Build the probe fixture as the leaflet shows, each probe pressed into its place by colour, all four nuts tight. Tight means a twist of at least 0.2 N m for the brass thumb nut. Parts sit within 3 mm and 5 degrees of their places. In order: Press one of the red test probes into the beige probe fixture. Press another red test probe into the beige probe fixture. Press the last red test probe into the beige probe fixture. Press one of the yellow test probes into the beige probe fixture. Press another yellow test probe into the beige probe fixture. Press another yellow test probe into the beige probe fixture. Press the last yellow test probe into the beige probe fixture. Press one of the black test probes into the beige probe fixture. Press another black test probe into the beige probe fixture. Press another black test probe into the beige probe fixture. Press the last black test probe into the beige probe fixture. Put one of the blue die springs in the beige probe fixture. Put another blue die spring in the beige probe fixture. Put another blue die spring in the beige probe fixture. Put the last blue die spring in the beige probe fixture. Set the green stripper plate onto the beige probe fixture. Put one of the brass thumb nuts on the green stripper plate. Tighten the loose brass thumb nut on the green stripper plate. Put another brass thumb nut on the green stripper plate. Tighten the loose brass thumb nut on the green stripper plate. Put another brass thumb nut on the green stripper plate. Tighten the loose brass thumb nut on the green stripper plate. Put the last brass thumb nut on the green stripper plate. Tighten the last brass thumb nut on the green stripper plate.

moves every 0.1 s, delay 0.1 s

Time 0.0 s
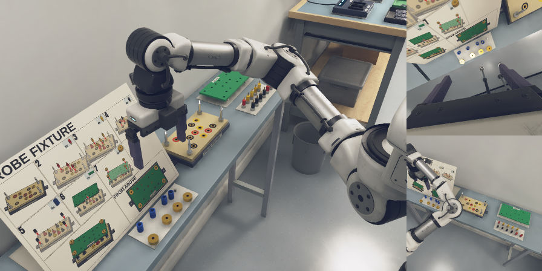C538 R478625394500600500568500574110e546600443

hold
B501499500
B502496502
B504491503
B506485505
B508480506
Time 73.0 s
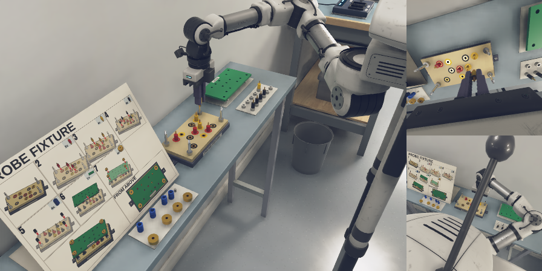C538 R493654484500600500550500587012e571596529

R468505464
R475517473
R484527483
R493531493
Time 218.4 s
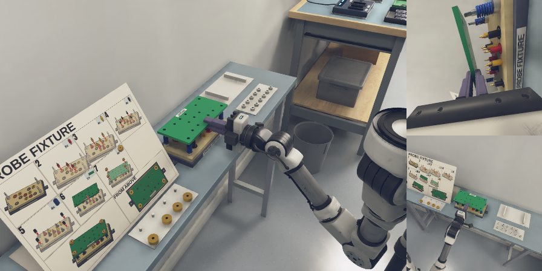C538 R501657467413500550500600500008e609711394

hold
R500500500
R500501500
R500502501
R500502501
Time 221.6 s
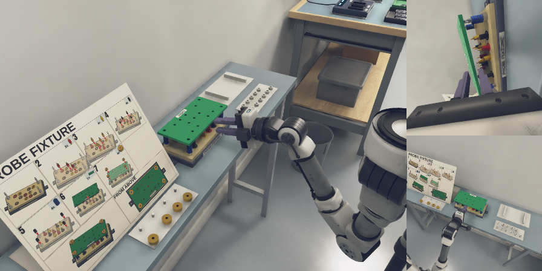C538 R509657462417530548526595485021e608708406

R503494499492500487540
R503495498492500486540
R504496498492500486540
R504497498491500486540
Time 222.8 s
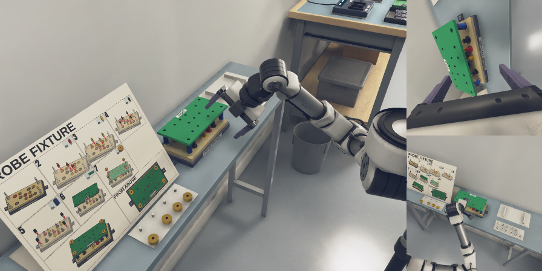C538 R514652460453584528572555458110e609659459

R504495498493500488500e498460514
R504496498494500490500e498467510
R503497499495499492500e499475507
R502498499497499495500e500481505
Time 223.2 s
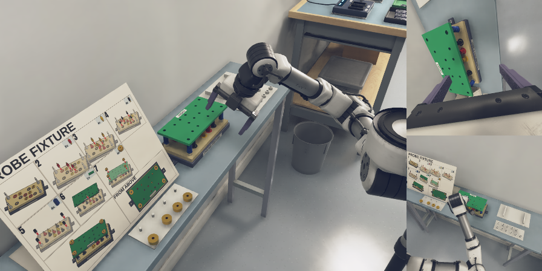C538 R515650459467592519580538454110e608645464

R501498499498500497500e502485503
hold
hold
hold
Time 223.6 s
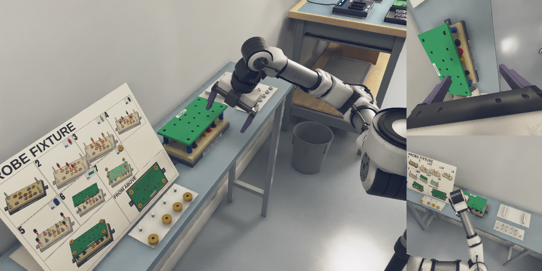C538 R516650459471594517581534453110e609641465

hold
Re502496501
Re509483501
Re515469501
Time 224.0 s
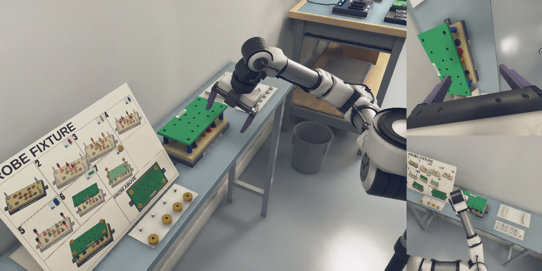C538 R515650459471594517581534453110e610638465

Re519461500
Re518460499
Re516459497
Re514459495
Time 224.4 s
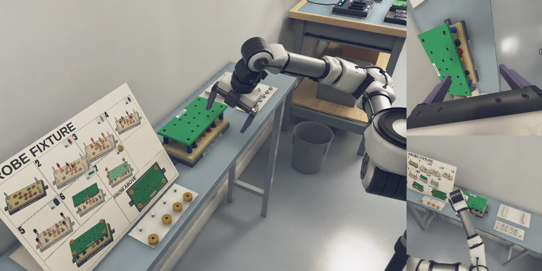C538 R516650459471594517581534453110e617622464

Re512457493
Re511458491
Re507468493
hold
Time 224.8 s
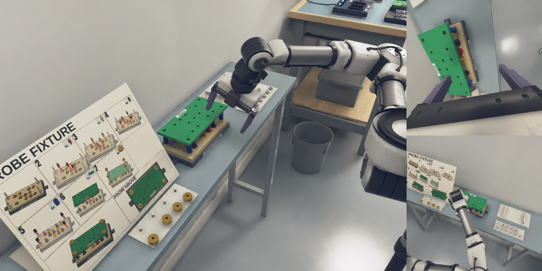C538 R516650459471594517581534453110e621606462

hold
hold
hold
B502500500
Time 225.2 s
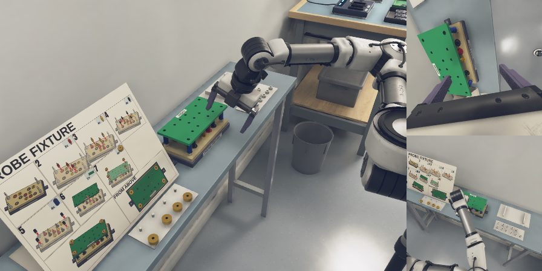C538 R516650459471594517581534453110e622605461

B511500500
B527500500
R499502501 B542500500
B549500500
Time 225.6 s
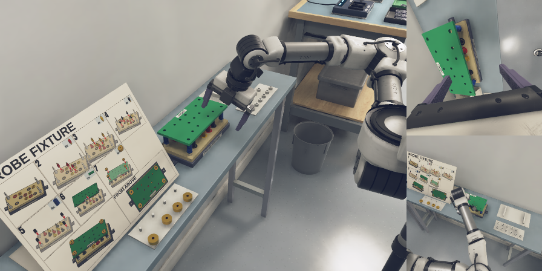C538 R508649463470594517581534453110e614606466

B547500500
B535500500
B517500500
hold
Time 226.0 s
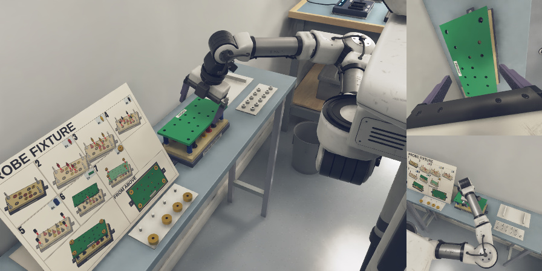C538 R494651471471594517581534453110e601606474

hold
hold
hold
hold
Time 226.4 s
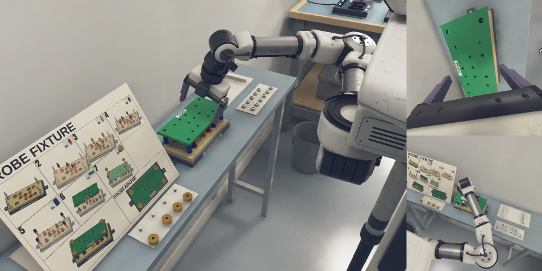C538 R495650471471594517581534453110e602606473

hold
hold
hold
hold
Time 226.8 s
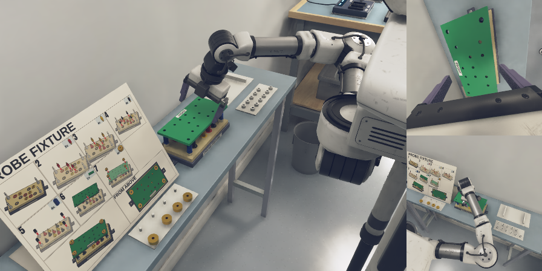C538 R495650471471594517581534453110e601606473

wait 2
R500502500
R499504501
R497508502
R495511503
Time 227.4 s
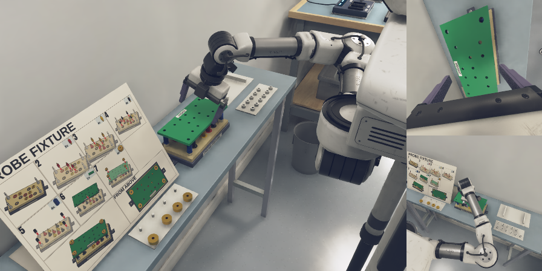C538 R495651471471594517581534453110e601606474

R495516503
R495519503
R496517502
R497513502
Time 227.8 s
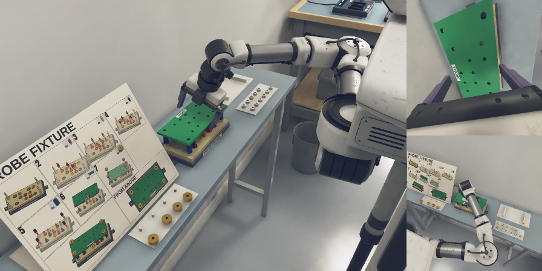C538 R493658472471594517581534453110e599609475

R498509501
R498506501
hold
R499501500
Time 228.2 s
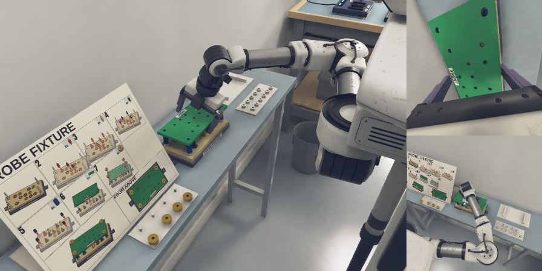C538 R492661473471594517581534453110e599611475

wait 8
R501501500
hold
hold
hold
R499500500
R498501501
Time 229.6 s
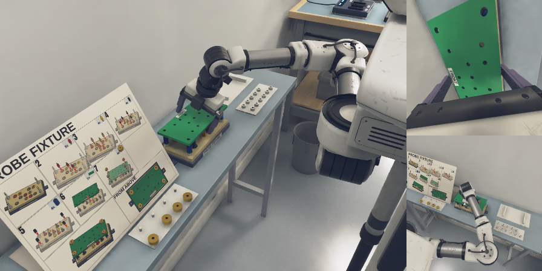C538 R492661473471594517581534453110e599611475

R498502501
hold
hold
hold
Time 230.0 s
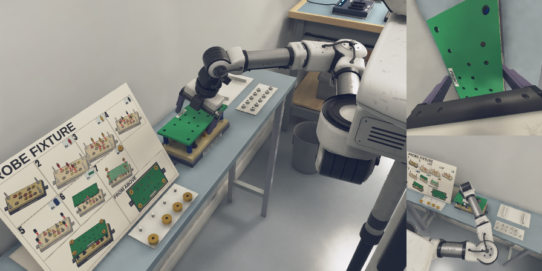C538 R492662473471594517581534453110e598611475

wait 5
R499501501
R498501502
hold
hold
hold
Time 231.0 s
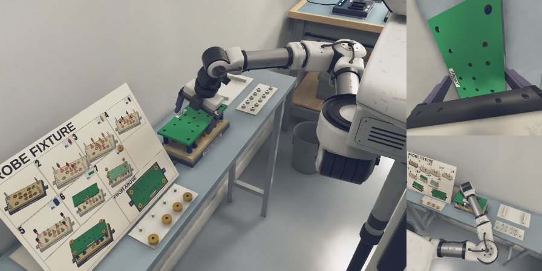C538 R491662473471594517581534453110e598611475

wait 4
R500502500
R499503500
R499504500
R498503500
R499502500
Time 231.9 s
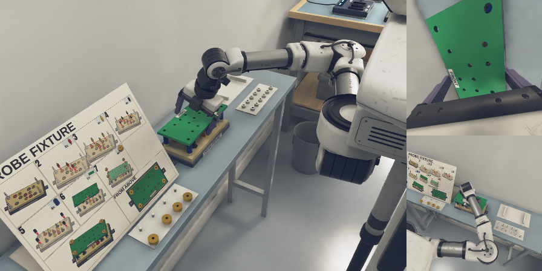C538 R491663473471594517581534453110e597612475

hold
hold
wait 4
R500500500500501500460
R500500500500501500460
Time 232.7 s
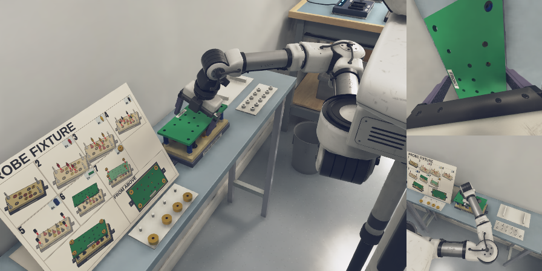C538 R491664473471594517581534452110e597612476

R500500500500500499460
R500500500500500499460
R500500500500500500490
R500500500500500500490
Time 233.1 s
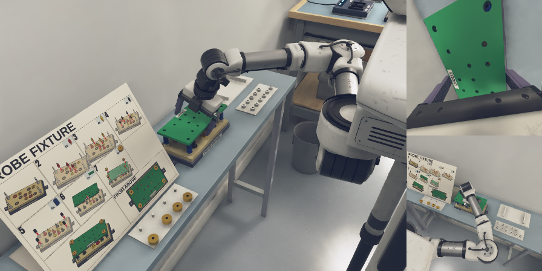C538 R491664473471594517581534452108e597612476

R500500500500500500490
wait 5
R500498500
R500497499
R500494500
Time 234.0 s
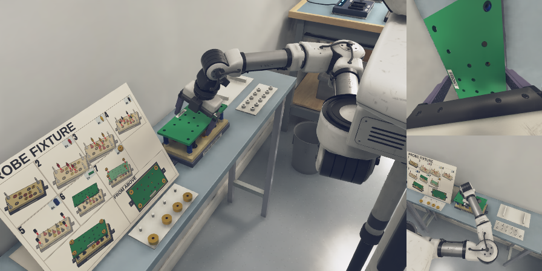C538 R491663473471594517581534452108e597611476

R500492500
R500490501
R500489500
R501490499
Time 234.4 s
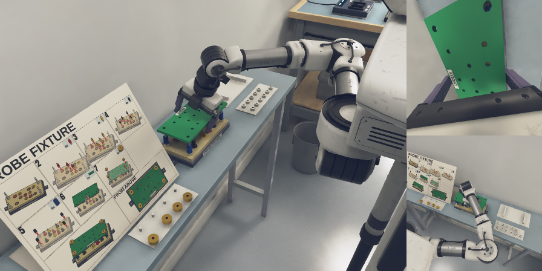C538 R491660474471594517581534452108e597610475

R501491499
R501493499
R500495500
R500497500
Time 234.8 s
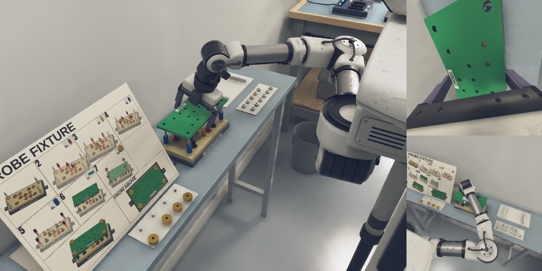C538 R491657473471594517581534452108e597608475

hold
hold
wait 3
R500499500500502500500
R500499500500503500500
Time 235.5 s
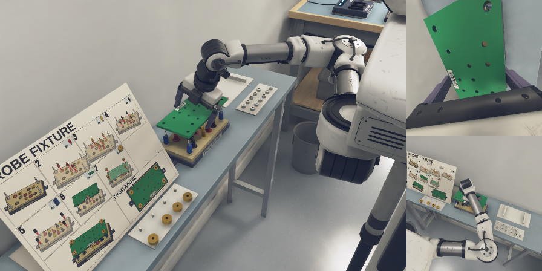C538 R491657473471594517581534452108e597608475

R500499501500505500500
R500500501500507500500
R501500501500508500500
R501499500500509500500
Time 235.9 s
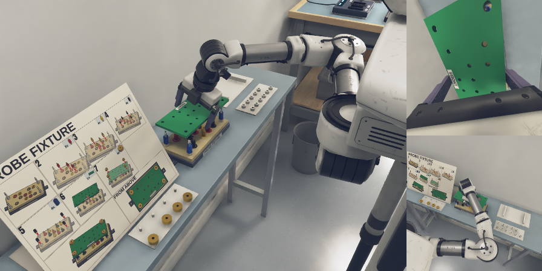C538 R491657474473594520577534445108e596607475

R500499501500511500500
R500499501500513500500
R501499502500515500500
R501498501500516500500
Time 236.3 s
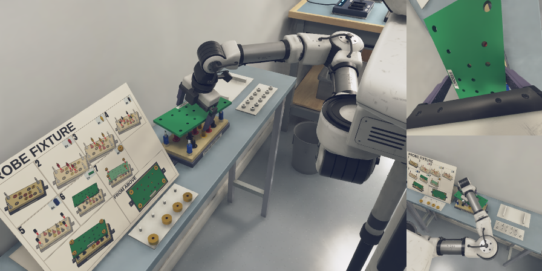C538 R491657474476594524567534433108e594605475

R501498501500516500500
R501499501501516500500
R501499501501517500500
R501499501500517500500
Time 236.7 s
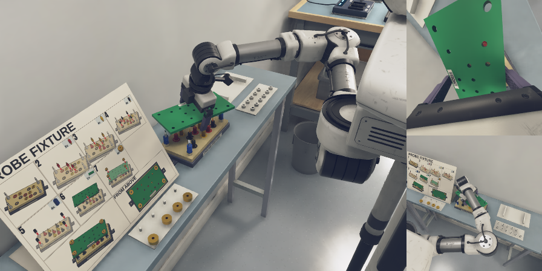C538 R491657475482594529549534420108e590601475

R501499500500516500500
R501499500500516500500
R501499501500517500500
R501499501500517500500
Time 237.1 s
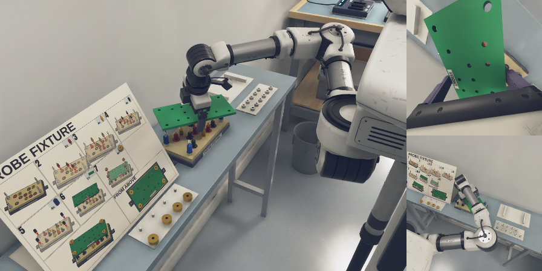C538 R492657475490594532529534410108e585599475

R501499500500516500500
R501499500500516500500
R501499500500517500500e489499501
R502499501500517500500
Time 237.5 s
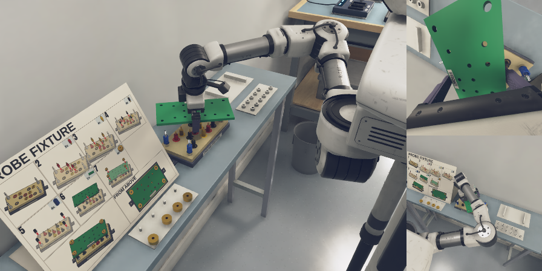C538 R492657475497594534507534406108e581597475

R501500500500516500500
R501499501500516500500
R501500500500517500500
R501500500500517500500
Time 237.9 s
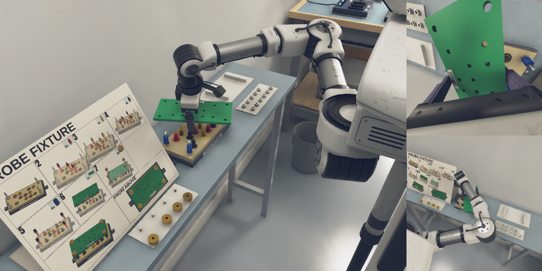C538 R493657475505594533484534407108e577597475

R501499501500517500500
R501498501500516499500
R501499500500516500500
R502499500500516500500
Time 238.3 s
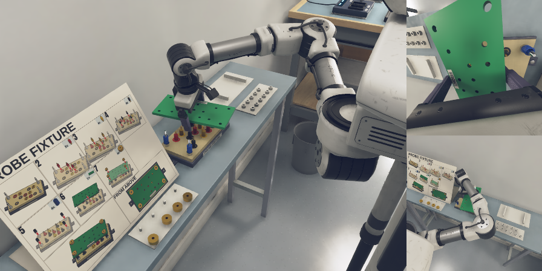C538 R493657476514594531463534413108e573596475

R502499500500517500500
R501499500500517500500
R501499500500517500500
R501499500500516500500
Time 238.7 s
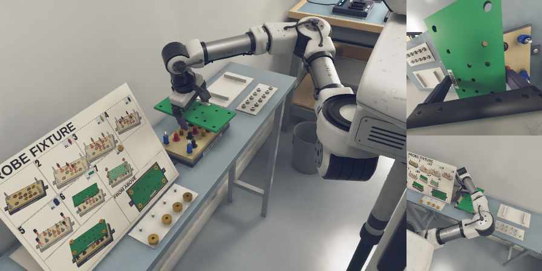C538 R494657476520594526443533425108e570596475

R501499499500516500500
R501499499500516500500
R501499500500517500500
R500499500500517500500
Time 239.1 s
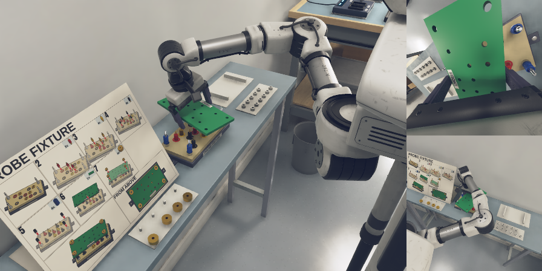C538 R494657475526594521427533440108e568595475

R500499500500517500500
R500499500500516499500
R501499500500516500500
R500499499500516500500
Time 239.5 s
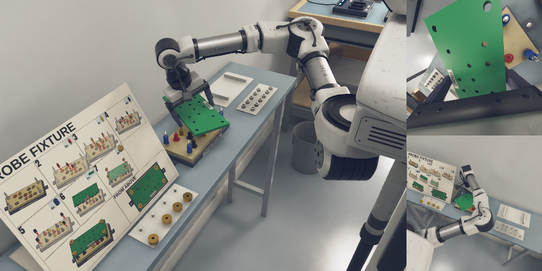C538 R494657476531594514415534459108e566595475

R500499499500517500500
R500499499500517500500e497504501
R500499500500517500500
R501499500500516500500
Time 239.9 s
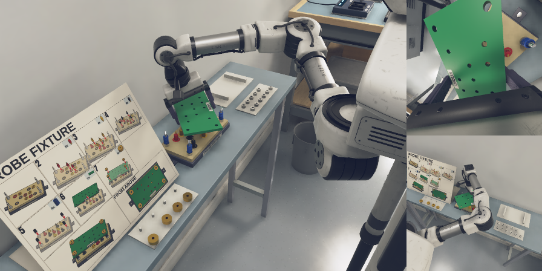C538 R494657475533594506408533481108e565597475

R500499499500516500500
R500499498500516500500
R499499499500517500500
R500499499500517500500
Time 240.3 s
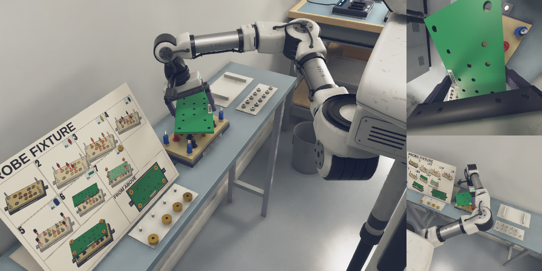C538 R494657475534594499406534503108e565597475

R500499498500517500500
R500499499500516500500
R500499500500515500500
R500499500500514500500
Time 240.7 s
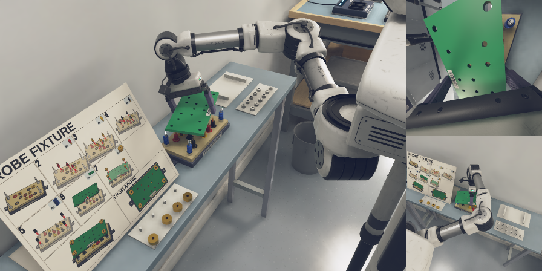C538 R494657475532594491409533525108e565597475

R501500499500512500500
R500500499500511500500
R500500499500509500500
R500499500500507500500
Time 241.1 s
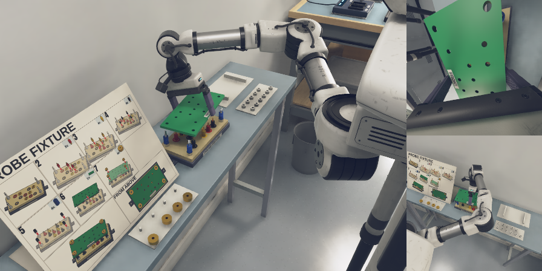C538 R494657474530594485415534540108e566597475

R501499500500506500500
R500499500500504500500
R500499500500503500500
hold
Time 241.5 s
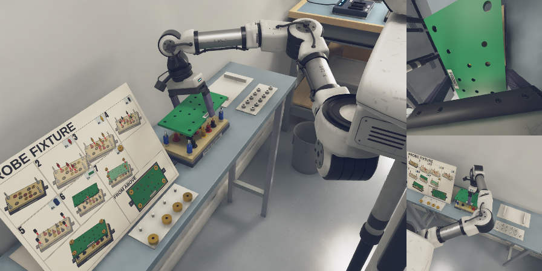C538 R494657474529594483418534547108e567597475

hold
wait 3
R500501500
R500503499
R500506499
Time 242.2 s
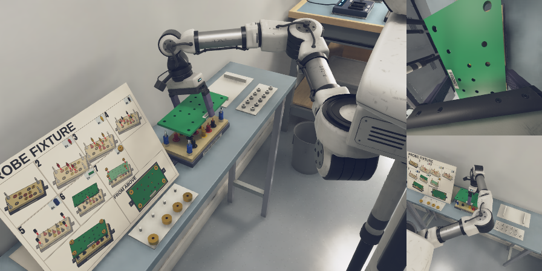C538 R494658474529594483419534548108e567597475

R499508500
R499509500
R500508500
R501506499499500499500
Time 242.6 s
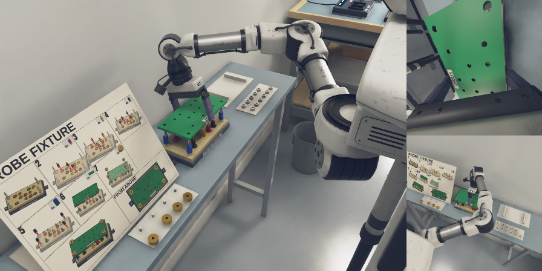C538 R494661474529594483419534547108e567599476

R500504500
hold
hold
hold
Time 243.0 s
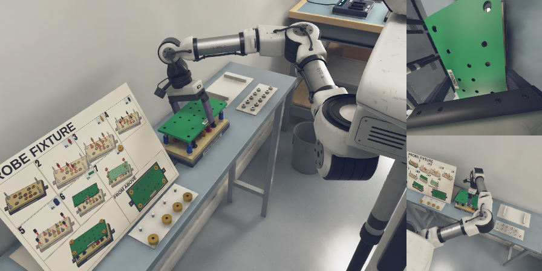C538 R494663474530594482419535547108e566599476

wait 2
R501499500
hold
R501501500
R500502501
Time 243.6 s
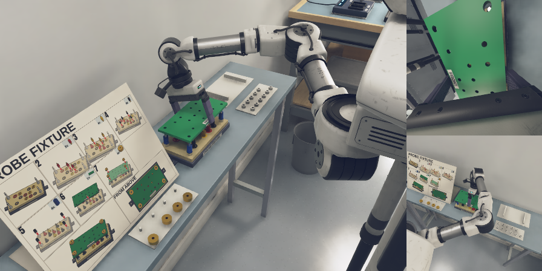C538 R494663474530594482419535547108e566599476

R500503501
R500503500
R500503500
R500503500
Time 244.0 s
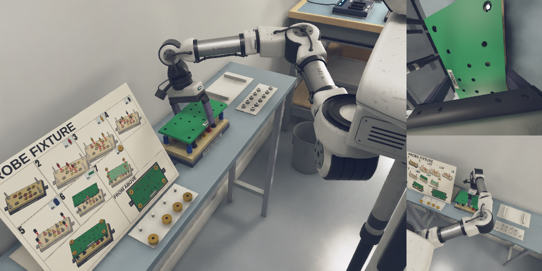C538 R494665474530594482419535547108e566600476

R499502500
R499501499
R500500499
hold
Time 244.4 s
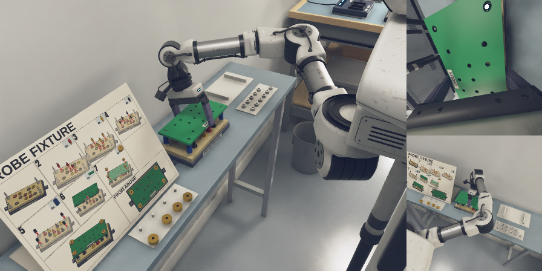C538 R494666474530594482419535547108e566601476

hold
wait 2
R500500500
R500501500501500501500
R500502500
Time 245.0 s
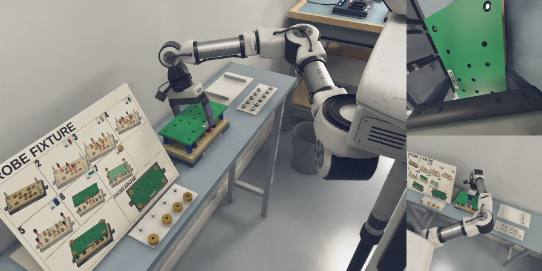C538 R494666474529594483419534547108e567601476

R500502500
hold
R500501500
R500501500
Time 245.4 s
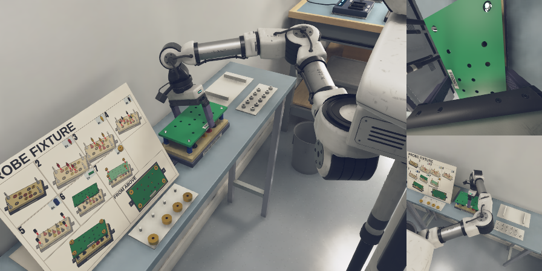C538 R494667474529594483419534547108e567601476

hold
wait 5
R500501501
R501502501
hold
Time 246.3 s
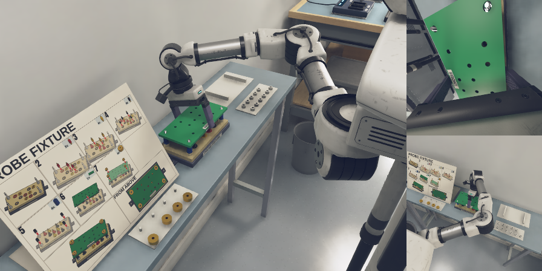C538 R494668474529594483419534547108e567602476

R500501500
hold
hold
hold
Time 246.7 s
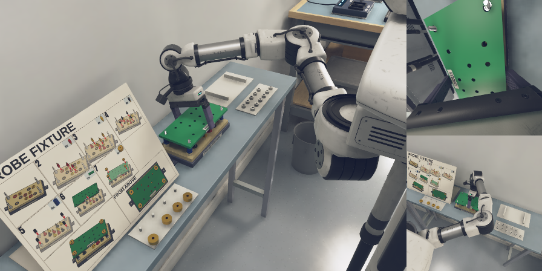C538 R494668474529594483419533548108e567602477

R500500500500500500514
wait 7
R500500500
R499499500
R499496500
